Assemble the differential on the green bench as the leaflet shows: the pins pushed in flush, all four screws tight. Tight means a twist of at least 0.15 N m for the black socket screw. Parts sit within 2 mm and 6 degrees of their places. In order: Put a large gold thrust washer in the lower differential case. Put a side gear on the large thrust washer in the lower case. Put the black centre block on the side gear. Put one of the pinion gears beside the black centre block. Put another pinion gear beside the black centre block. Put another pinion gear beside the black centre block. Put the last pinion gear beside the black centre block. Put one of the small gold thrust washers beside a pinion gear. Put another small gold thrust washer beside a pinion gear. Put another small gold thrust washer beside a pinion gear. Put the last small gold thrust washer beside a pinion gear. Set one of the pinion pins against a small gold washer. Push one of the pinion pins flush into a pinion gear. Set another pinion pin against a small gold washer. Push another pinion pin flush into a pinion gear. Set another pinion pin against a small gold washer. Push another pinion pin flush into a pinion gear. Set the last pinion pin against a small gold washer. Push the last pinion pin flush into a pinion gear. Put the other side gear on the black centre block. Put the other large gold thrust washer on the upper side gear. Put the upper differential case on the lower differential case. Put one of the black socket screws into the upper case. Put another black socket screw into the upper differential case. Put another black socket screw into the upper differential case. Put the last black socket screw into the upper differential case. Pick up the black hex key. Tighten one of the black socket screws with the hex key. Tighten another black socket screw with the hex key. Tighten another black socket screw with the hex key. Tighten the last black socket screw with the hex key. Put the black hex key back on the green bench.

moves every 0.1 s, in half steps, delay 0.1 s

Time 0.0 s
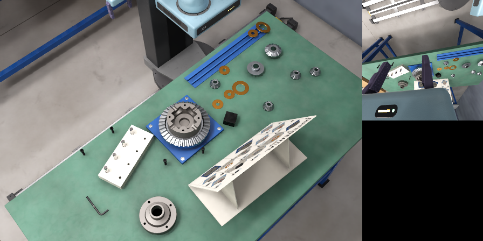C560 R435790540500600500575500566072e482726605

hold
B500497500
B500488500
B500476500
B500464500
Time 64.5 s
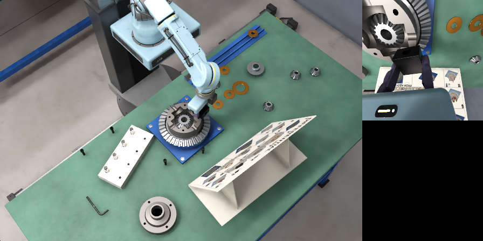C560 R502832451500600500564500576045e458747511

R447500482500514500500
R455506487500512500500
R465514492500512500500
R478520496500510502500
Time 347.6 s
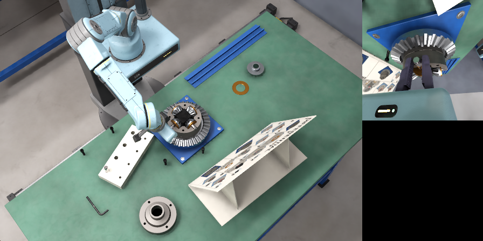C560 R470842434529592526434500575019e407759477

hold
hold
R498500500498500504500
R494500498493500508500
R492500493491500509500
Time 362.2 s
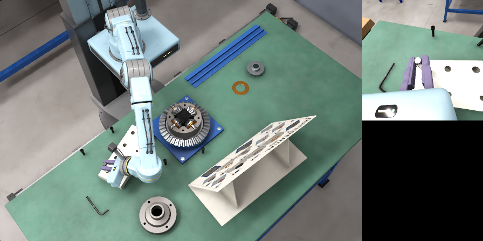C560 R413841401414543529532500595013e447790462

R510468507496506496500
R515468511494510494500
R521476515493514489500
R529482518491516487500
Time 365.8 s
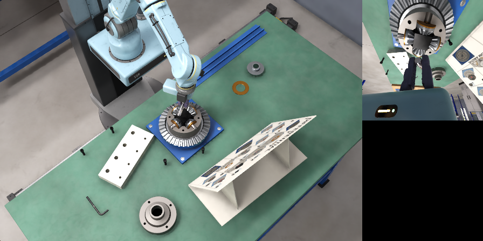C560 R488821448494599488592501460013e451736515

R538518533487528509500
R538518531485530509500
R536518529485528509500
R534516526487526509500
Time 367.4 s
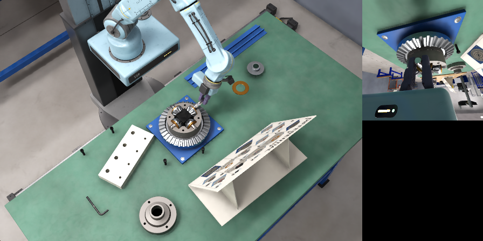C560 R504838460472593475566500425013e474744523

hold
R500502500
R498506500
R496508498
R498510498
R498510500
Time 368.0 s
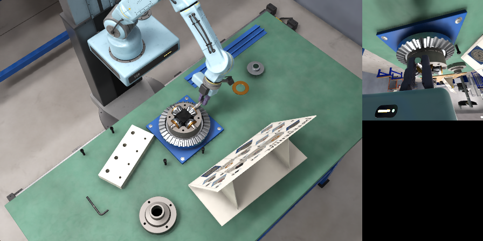C560 R504840460472593475566500425013e475745522

R500508500
R498506500
R498506500
R496506500
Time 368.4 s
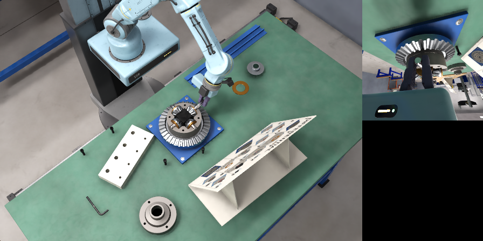C560 R504841459472593475566500425013e475745522

R496502500
R494502498
R492502497
R494502498
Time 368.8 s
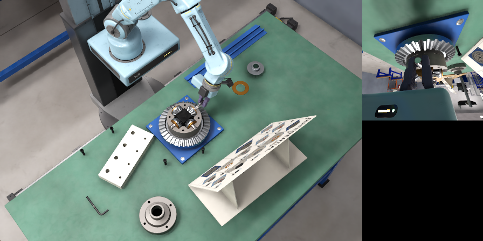C560 R504842459472593475567500425013e475745521

R494502498
R494502498
R494502498
R494502498
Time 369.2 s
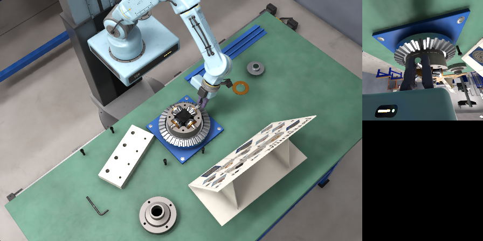C560 R503842458472593475566500425013e475745521

R494502496
hold
R496502496
R494502496
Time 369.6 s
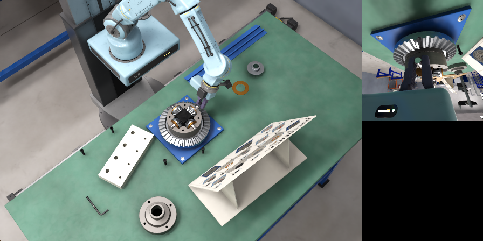C560 R502842458472593475566500425013e475746521

R494502496
R496502496500500500500
hold
R498500496
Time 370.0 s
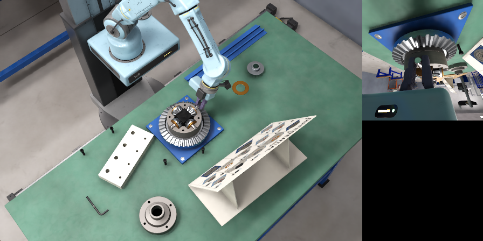C560 R501842457471592475566500425013e475746520

R500500498
hold
hold
hold
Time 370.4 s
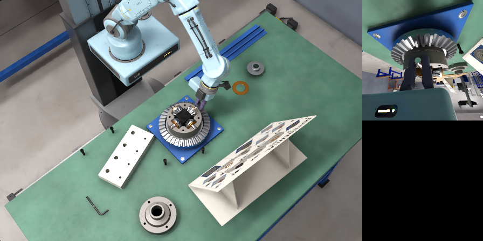C560 R501842457471592475566500425013e475746520

R500500500500500500514
R500500500500500500506
R502500498
hold
R500500500500500500504
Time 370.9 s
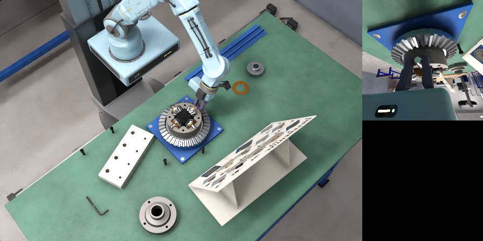C560 R501842456471592475566500425019e475746520

R500500500
R502500498
hold
hold
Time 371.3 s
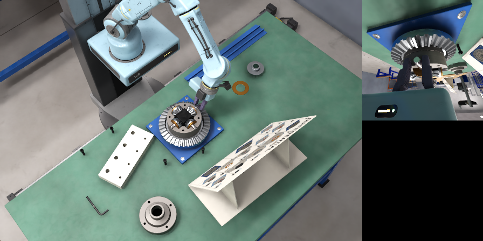C560 R502842456471592475566500425023e475746520

hold
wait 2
R504500502502500496500
R506502504504500494500
R508502507509500491500
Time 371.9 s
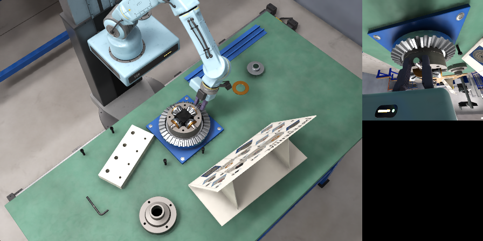C560 R502842457473593476566500425023e475746520

R509500509511500489500
R511498509511500489500
R511498511511500487500
R511500513511500487500
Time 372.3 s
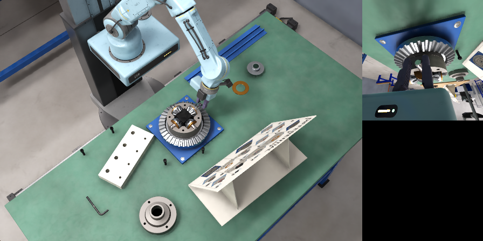C560 R505842459482597484566500425023e471744517

R509498513513500487492
R505500510513500487500
R501502510511500487487
R497502510511500487500
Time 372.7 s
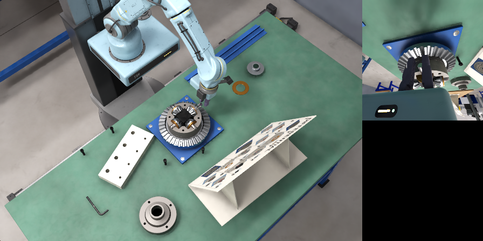C560 R506842461492599493566500425009e466743514

R495502508511500489491
R494500504509500491500
R496500504507500492500
hold
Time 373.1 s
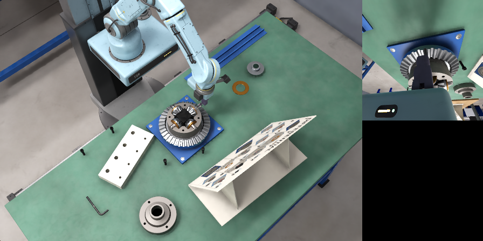C560 R505842462499600499566500425000e463742513

hold
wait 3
R498500498
R496498498
R494498496
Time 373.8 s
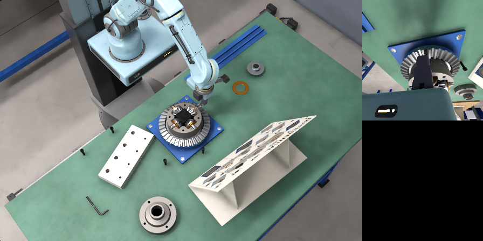C560 R505842462500600500566500425000e462742512

R492500493
R493500491
R494500494
R494500494
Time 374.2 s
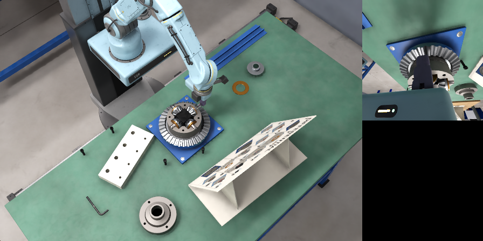C560 R503842461500600500566500425000e462742512

R494500494
R494500494
R494500494
R494502496e490502493
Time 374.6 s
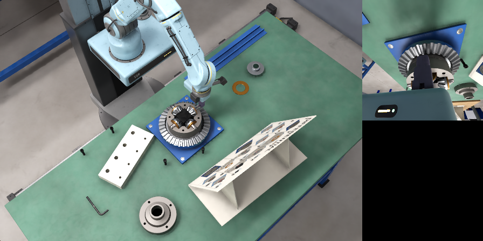C560 R502842460500600500566500425000e461742511

R496500498
R496498498
R496498498
R494500496
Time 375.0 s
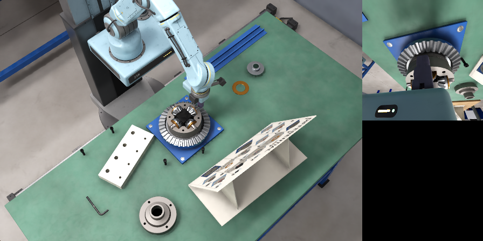C560 R501842459500600500566500425000e460742510

hold
R496502498
R496502498
R496500496
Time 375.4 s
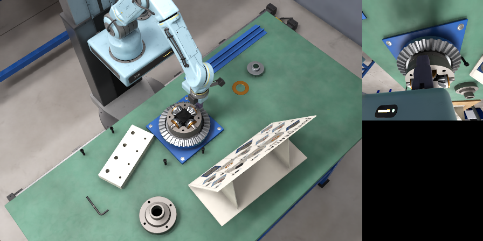C560 R500842458500600500566500425000e459742510

R496500496
R496502496
hold
R498500496
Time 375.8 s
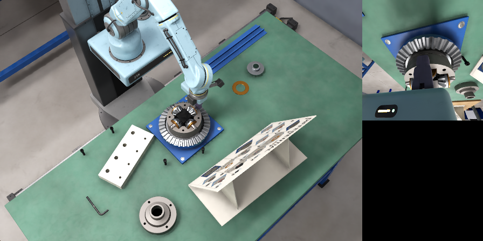C560 R499842458500600500566500425000e459742509

R496500496
R496500498
hold
hold
R502496502500500500497
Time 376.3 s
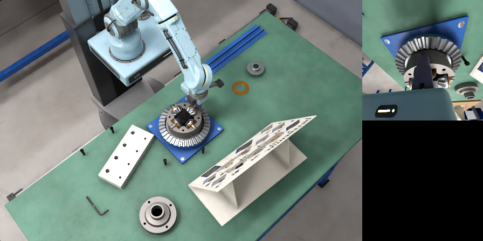C560 R499842457500600500566500425000e459742509

R506492506500500500504
R509482511
R509474509500500500515
R504464502
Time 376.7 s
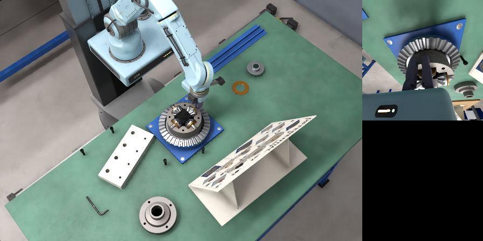C560 R501838459500600500566500425017e458741511

R500458496500500500514
R501454492
R503456490500500500515
R501460486
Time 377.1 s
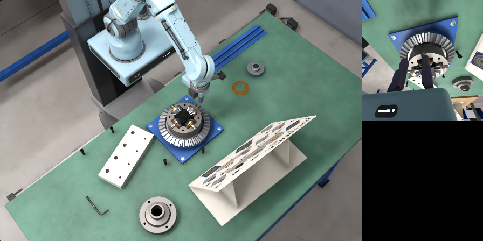C560 R501829457500600500566500425037e456739514

R497466482500500500510
R495474480
R495480480500500502504
R497486484
